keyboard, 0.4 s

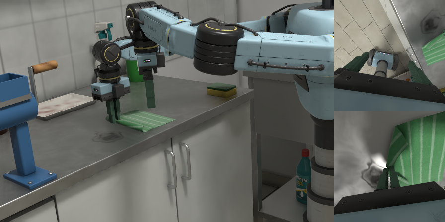R -202 490 1463, 0 100 0, 71 0 70, 7. L -72 366 1252, 0 100 0, -5 0 100, 110. Camera 527, -3 31 95, 100 8 0

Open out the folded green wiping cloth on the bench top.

R> a3 f4 s4 z30
